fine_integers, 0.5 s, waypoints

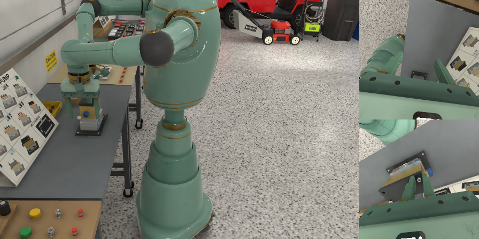R 382 74 1007, 0 1 -100, 40 91 1, 18. L 398 328 1070, 0 0 -100, 98 -21 0, 77. Base. Camera 331 1276 1567, -24 -84 -49, -97 25 4
38238,7387,100740,6488,30705,98,1792,39838,32836,106966,24390,19772,24,7688,0,0,0

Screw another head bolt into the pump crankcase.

38265,7452,100737,-7977,30380,15,1792,39839,32824,106969,24386,19765,38,7688,1,-8,-2
